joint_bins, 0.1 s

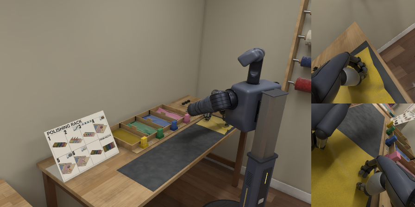R joints 56 24 -55 48 92 -86 -97, 580 -173 19, 0 0 -100, -34 94 0, 19, tips 15 30 125, 24 65 125, 7 63 125, -10 40 66, -21 39 60. L joints 59 -4 -93 78 48 -48 19, 419 -228 19, 0 0 -100, -34 94 -1, 0, tips 19 -53 120, 23 -63 124, 6 -46 120, -10 -40 64, -21 -39 57. Torso joints 732. Base. Camera -1022 1304 1009, 80 -47 -38, -50 -87 4

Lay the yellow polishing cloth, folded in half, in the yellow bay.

128 128 128 128 128 128 128 121 128 128 128 128 128 128 128 128 128 128 128 128 128 128 128 128 129 128 130 128 127 129 102 128 132 128 128 126 128 128 124 128 128 128 128 128 128 128 128 128 128 128
